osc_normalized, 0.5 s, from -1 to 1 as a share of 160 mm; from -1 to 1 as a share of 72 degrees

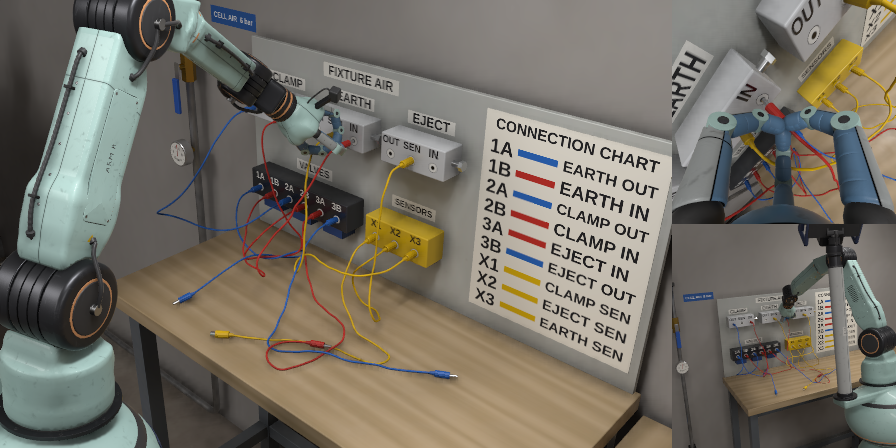R 626 104 321, 73 -21 -66, -69 -20 -70, 1, tips 0 -7 130, 9 3 133, -8 4 133. Base. Camera -397 -860 880, 64 61 -46, 69 -72 0

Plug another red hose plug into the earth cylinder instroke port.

[0.033, -0.001, 0.004, 0.000, 0.000, 0.000, 1.00, 0.000, 0.000, 0.000, 0.000, 0.000, 0.000, 0.000, 0.000, 0.000, 0.000, 0.000, 0.000]
